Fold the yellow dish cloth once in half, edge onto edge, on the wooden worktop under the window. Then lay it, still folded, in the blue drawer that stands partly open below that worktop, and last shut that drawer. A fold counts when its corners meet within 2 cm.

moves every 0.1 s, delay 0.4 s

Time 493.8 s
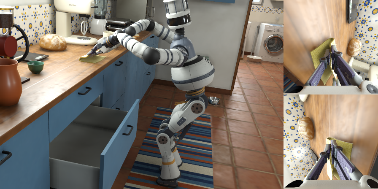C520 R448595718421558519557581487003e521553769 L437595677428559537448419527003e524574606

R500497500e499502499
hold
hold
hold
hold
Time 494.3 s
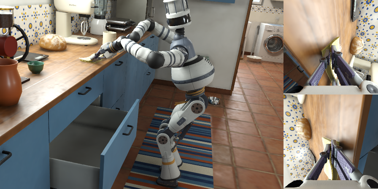C520 R453599717420557520555582486003e521553768 L441599676428557539450418527003e528576604

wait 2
R506498498 L507497498
R513495497 L514494496500500499508
R517492498500499499500 L515487492498502497500
R518492501500498498507 L511481491495506494519
R517492506500498498500 L504477491493509491500
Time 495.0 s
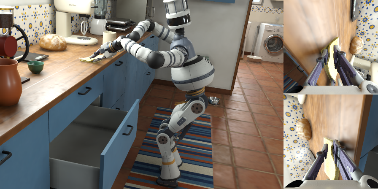C520 R453598717421557520555582486016e521553768 L441599675428557539450418528016e528576603

R516493510500497497513e504493518 L497476493492511490518
R515493513500496497500e504495522 L494475494492512489500
R513492514499496496518 L494477494491513489513
R513492515499496496500 L494486496490513491500
R513492515500496496506 L494497498489512493511
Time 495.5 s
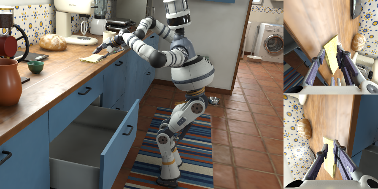C520 R462594718421559518557581488016e524548774 L447590671438567541445426538038e528572604

R513493515500496496500 L493506499488511494500e479492522
R513493514500496496506 L493510499487512494511
R513493515500496497500 L493513500487512494500
R513492515500496496505e508500523 L493513500487511494511
R513492515499496496500 L493512500487511495500
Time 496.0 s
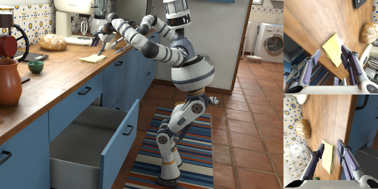C520 R469590726423563511563577492041e527544787 L444583669462583540445445563068e516564615

R513493515499496496506 L492512500488512495512
R514492515500496496500 L493512499488512495500
R514492515500496496506 L493513499487511495512
R513493514500496497500 L493512500487511495500
R513493515500496497506 L493512500487512494512
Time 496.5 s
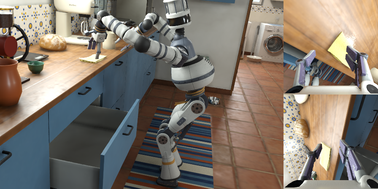C520 R476586734427568504568573497055e532543799 L440589669480595526457468584091e507560628

R513492515500496496500 L493512499487512495500
R512492513499496496500e511504517 L493511500488511495500
R508496508e505504509 L496507500492506497500
hold
hold
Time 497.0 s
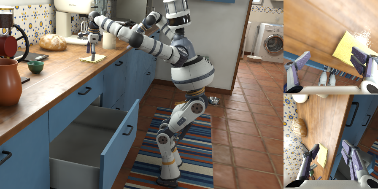C520 R483582742430572499572570502070e537543808 L437595668495599509473490596119e500559642

L499500499
hold
hold
L500509498
L500518497
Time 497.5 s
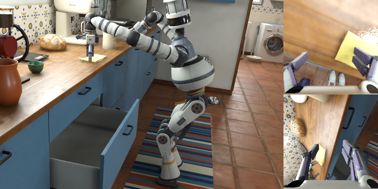C520 R486580745433574496574567504070e540544813 L435598668501600498483502599120e497560651

L499519498
L500513498
L508507499500493500500
L516505498500486500500
L520504498499484499500e507503476
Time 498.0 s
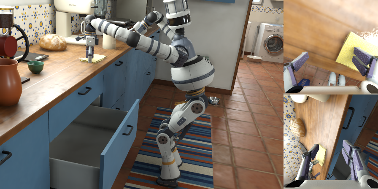C520 R486580745433574496574567504070e540544813 L435602667500600498483502598120e497561649

L521504498499483498500
L520504499499483498500
L520503500499483498500
L520503501498483498500
L520504501499483498500
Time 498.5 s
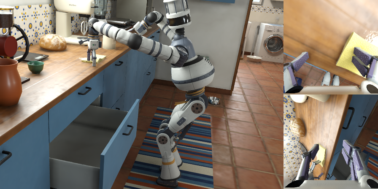C520 R486580745433574496574567504070e540544813 L440605667499600499467500594120e500562639

L520505501502483500500
L519507502504483502500
L518507502505483503500
L518507503505484503500
L518508504505484504500e512508481
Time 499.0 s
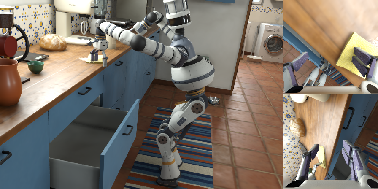C520 R486580746433574496574567504070e540544813 L450605668499600500438499578120e505562630

L517508504504483505500e511510483
L516508504504483505500e511505486
L515507505504483505500e510504488
L515507505503483505500
L514508505502483505500
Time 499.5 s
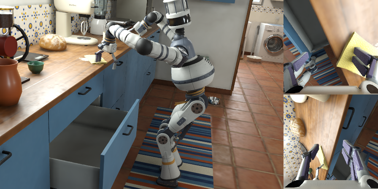C520 R486580746433574496574567504070e540544813 L459607671487599508418484554120e513564618

L513507505502483506500
L511506505502485507500
L504501502502496507500
L496495500503507508500
L491491499504512510500
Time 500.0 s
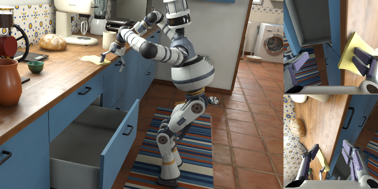C520 R486580746433574496574567504070e540544813 L468610674468594507408467521120e519566612

L491489500504513511500
L491489500504514511500
L491489499505514512460
L492490499505513512500
R500500500 L493491499504512511500
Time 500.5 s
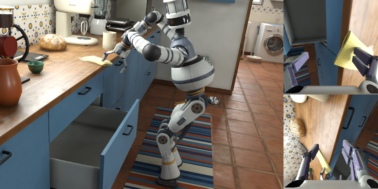C520 R486580745433574496574567504070e540544813 L467608675452587514416450521120e525570607

L495494500502507507500
hold
hold
L500501499501500499460
L500500499501500500460
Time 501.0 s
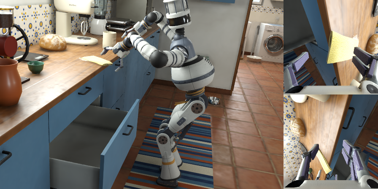C520 R486580745433574496574567504070e540544813 L463602674440574532435432535119e533575601

L500500500500500500460
L500500500500500500460
L500500500500500500490
L500500500500500500491
L501503500499500499495
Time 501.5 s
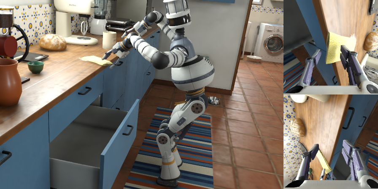C520 R486580745433574496574567504070e540544813 L463602674440573533436432535045e534576601

hold
hold
hold
hold
hold
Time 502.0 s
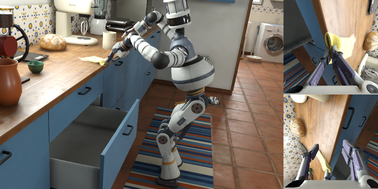C520 R486580745433574496574567504070e540544813 L463602674440573533436432536005e533575601

L500492498500497498500
L501481495500494497500
L501467492499492497500
L501459487498489496500
L503459480498486495500
L504463473498483495500
L505473465498482496500e500493502
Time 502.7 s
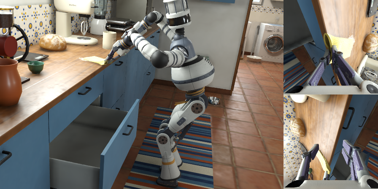C520 R486580745433574496574567504070e540544813 L463598673440574530434433533005e533574601

L507483460499482497500e502504498
L507491457499482497500
L507496454499481496500
L505501453499481497500
L503507452499481498500
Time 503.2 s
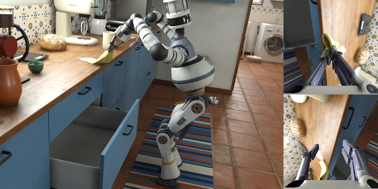C520 R486580746433574496574567504070e540544813 L466578659441580511422440513005e532567603

L499515452499482498500
L496523453499482498500
L492530455499483499500
L490533458499485500500
L490534460500486501500
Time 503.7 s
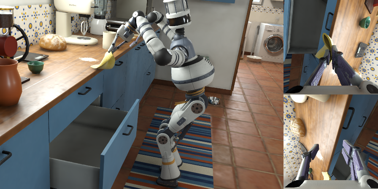C520 R486580746433574496574567504070e540544813 L469577637443582494419443489005e537571600

L490535460500486501500
L489535460499486500500
L489535460499486500500
L489536460499486501500
L490537462499487502500
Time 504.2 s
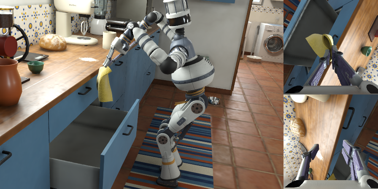C520 R486580746433574496574567504070e540544813 L466595611450583477425445465005e546582596

L490540466499487501500
L489543471500488501500
L488547478499489501500
L489549485499490502500
L489551489499491502500
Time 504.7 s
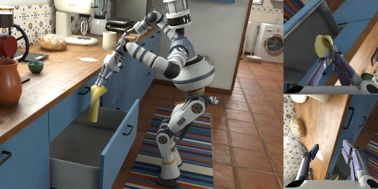C520 R486580745433574496574567504070e540544813 L461612592456583466434445449005e548585595

L488551491499492502500
L488551493499492502500
L489550493499492502500
L489551493499492501500
L490547494499493501500
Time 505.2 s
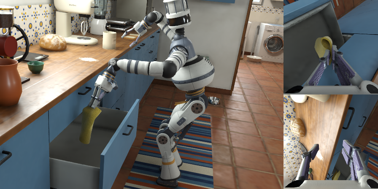C520 R486580745433574496574567504070e540544813 L455638581463583457446444438005e543585596

L494530497
hold
L500500500501500501500
L500500500
hold
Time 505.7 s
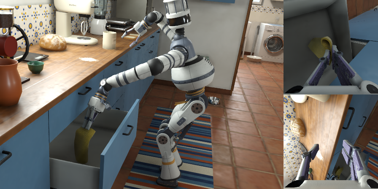C520 R486580745433574496574567504070e540544813 L449665576470581450456442432005e526586604

hold
hold
hold
hold
L500500500500499501500
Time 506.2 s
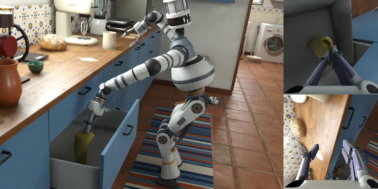C520 R486580745433574496574567504070e540544813 L449668576469581450457442431005e524586605

hold
hold
hold
hold
hold
